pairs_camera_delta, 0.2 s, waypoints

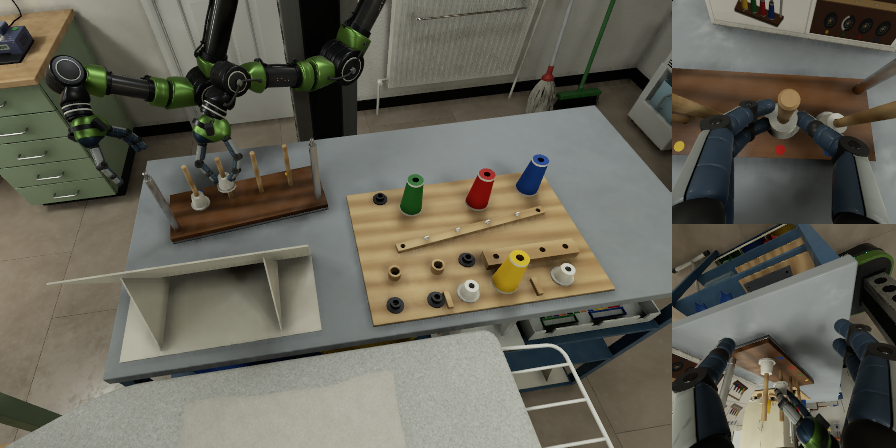R -543 -162 1044, 45 58 68, 12 -79 60, 110, tips 0 -65 146, 12 62 147, -12 63 147. L -282 -119 999, 18 96 22, -97 21 -9, 22, tips 0 20 145, 12 -18 146, -12 -21 146. Base. Camera 813, -4 -60 -80

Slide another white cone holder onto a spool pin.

R: position x=+0 y=+0 z=+0 grip=+1 thumb thumb_x=+0 thumb_y=+0 thumb_z=+0 index index_x=+0 index_y=+0 index_z=+0 middle middle_x=+0 middle_y=+0 middle_z=+0 | L: position x=+1 y=+11 z=+15 rotation rx=-4.8 ry=+1.0 rz=-0.5 grip=-15 thumb thumb_x=+0 thumb_y=-6 thumb_z=-2 index index_x=+0 index_y=+4 index_z=-1 middle middle_x=+0 middle_y=+5 middle_z=-1 | base forward=+0 left=+0 turn_left=+0.0
